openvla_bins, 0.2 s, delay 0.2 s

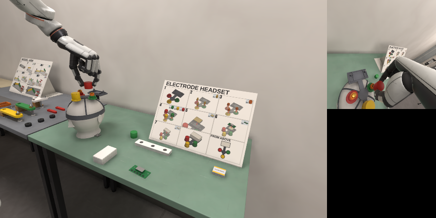R -334 -118 796, -4 93 35, 98 -4 20, 14, tips 22 41 176, 22 91 178, 9 63 89, -14 60 80, -31 59 72. Base. Camera 1210, 4 -93 -36

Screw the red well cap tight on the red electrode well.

110 129 142 127 127 128 1 128 128 128 128 128 128 128 128 128 128 128 128 128 128 128 128 128 128
